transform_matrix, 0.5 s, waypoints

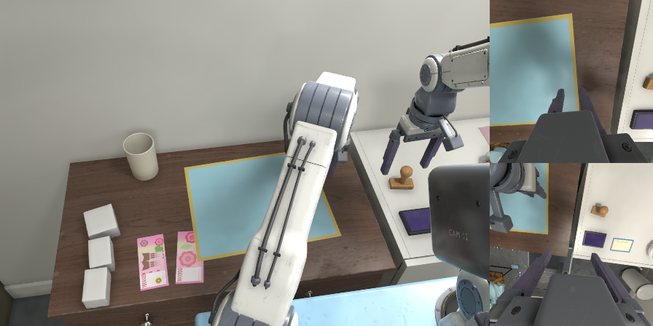R 620 -202 232, 0 0 -100, 6 -100 0, 80. L 743 -75 77, -1 3 -100, 5 -100 -3, 28. Camera 75 224 942, 64 -9 -76, -15 -99 0
right matrix: 0.998 0.056 0.000 0.620 0.056 -0.998 0.001 -0.202 0.000 -0.001 -1.000 0.232; gripper: 0.080
left matrix: 0.999 0.049 -0.006 0.743 0.050 -0.998 0.026 -0.075 -0.005 -0.026 -1.000 0.077; gripper: 0.028

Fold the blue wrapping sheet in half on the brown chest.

right matrix: 0.998 0.056 0.000 0.620 0.056 -0.998 0.001 -0.201 0.000 -0.001 -1.000 0.232
left matrix: 0.999 0.049 0.000 0.751 0.049 -0.999 0.021 -0.085 0.001 -0.021 -1.000 0.034
